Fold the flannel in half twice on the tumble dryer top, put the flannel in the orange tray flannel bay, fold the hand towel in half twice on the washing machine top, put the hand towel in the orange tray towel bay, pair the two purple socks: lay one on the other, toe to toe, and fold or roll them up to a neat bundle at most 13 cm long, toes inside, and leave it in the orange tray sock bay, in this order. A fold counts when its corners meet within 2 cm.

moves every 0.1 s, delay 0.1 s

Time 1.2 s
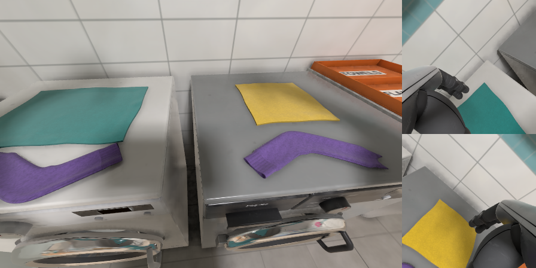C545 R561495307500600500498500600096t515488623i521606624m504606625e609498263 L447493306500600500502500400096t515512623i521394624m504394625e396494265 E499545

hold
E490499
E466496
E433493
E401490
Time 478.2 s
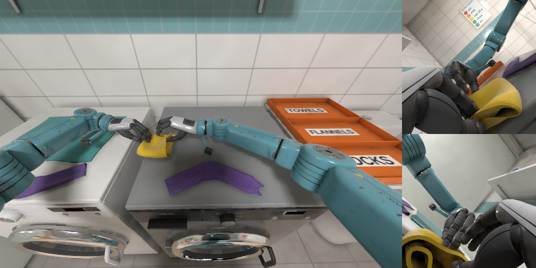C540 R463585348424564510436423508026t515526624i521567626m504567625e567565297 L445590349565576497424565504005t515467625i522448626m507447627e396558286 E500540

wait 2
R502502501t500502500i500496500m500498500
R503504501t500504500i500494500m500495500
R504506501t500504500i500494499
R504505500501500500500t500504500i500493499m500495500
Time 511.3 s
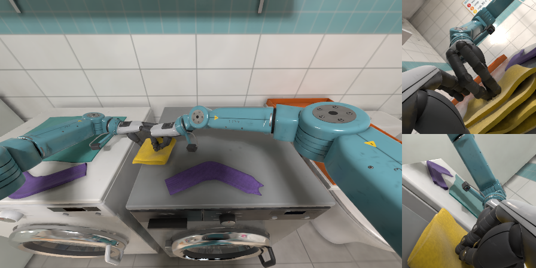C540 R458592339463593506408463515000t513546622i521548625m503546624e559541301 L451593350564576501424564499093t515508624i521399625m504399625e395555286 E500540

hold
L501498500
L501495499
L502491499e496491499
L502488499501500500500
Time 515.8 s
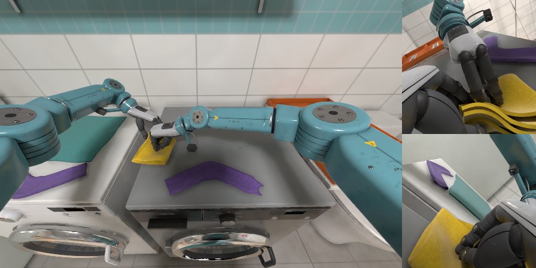C540 R458592339463593506408463515000t513546622i521548625m503546624e559541301 L452589349516594471401516499020t515471625i521436626m504436626e416540298 E500540

Lt500494500i500506500m500506500
Lt499494500i500506500m500506500
Lt499493499i500507499m500507499
Lt499496499i500508499m500507499
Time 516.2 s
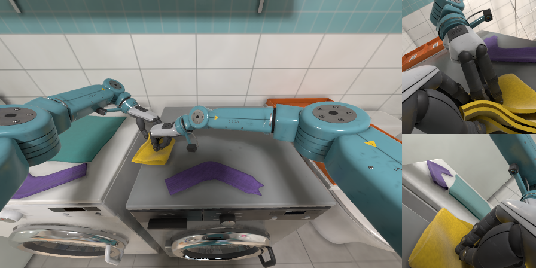C540 R458592339463593506408463515000t513546622i521548625m503546624e559541301 L452589349516594471401516499012t516468626i521441626m504441627e416540298 E500540

Li500509499m500508499
Li500503499m500508499
Lm500508498
Lt500493498i500502498
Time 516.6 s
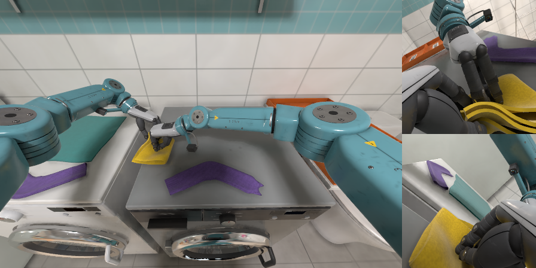C540 R458592339463593506408463515000t513546622i521548625m503546624e559541301 L452589349516594471401516499011t516470626i521444627m504446627e416540298 E500540

Lt500484496i499512497m500506497
Lt502472490i498520493m501510494
Lt504462483i497527488m501514492
Lt504461482i498526487
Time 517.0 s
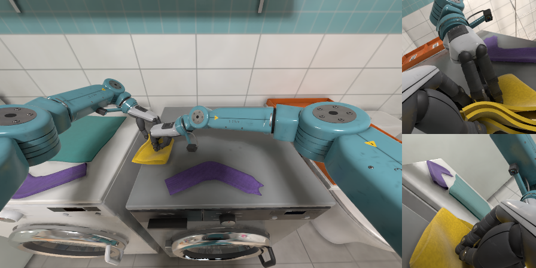C540 R458592339463593506408463515000t513546622i521548625m503546624e559541301 L452589349516594471401516499007t515469626i519446626m504447627e416540298 E500540

Rm502492495
hold
Lt504461482m504513493
Rm499491495 Li497526487
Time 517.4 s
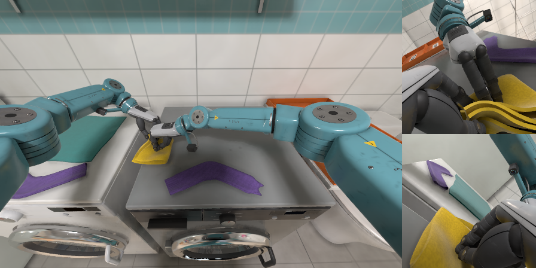C540 R458592339463593506408463515000t515545623i521550625m507546624e559541301 L452589349516594470401516499006t515468625i522446626m501448626e415540298 E500540

hold
hold
Ri497477488
hold
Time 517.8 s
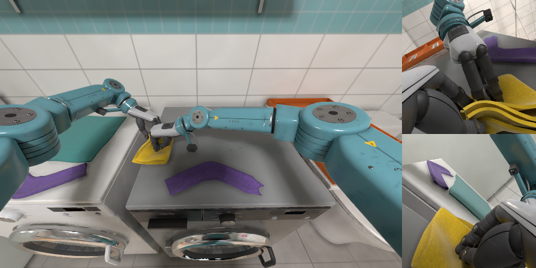C540 R458592339463593506408463515000t513546622i521548625m503546624e559541301 L452589349516594471401516499006t515468625i521446626m502448626e416540298 E500540

hold
R501497499t505518491i498485493m502496497
R502493498t503499499i500503500m501511502
R505487497500501501500t502483502i501515501m501518502
R509483496500501502500t501480502i501517500m500515501
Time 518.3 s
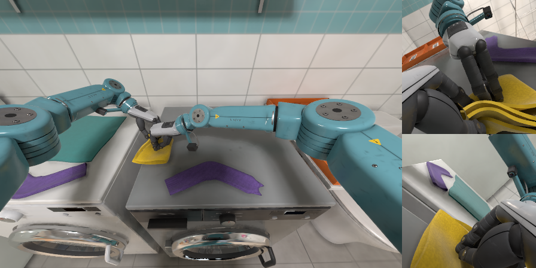C540 R459589338463593506409463515000t514544622i522553626m504554625e561538301 L452589349516594471401516499006t515468625i521446626m502448626e416540298 E500540

R515479497501502504500m500514500
R520479497501502505500i499508500
R525479498501503505500
R527481498501503505500
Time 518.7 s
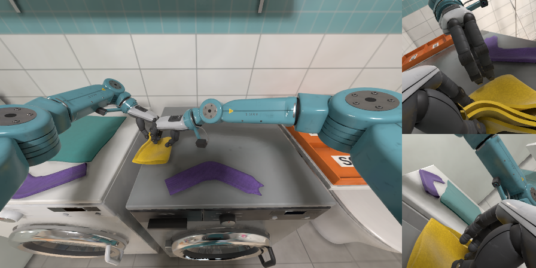C540 R467580337458590509412457518025t515527624i521567626m504567625e572533300 L452589349516594471401516499006t515468625i521446626m502448626e416540298 E500540

R529484497500502505500
R530487498500502505500
R530490498501502505500
R530493498501502504500
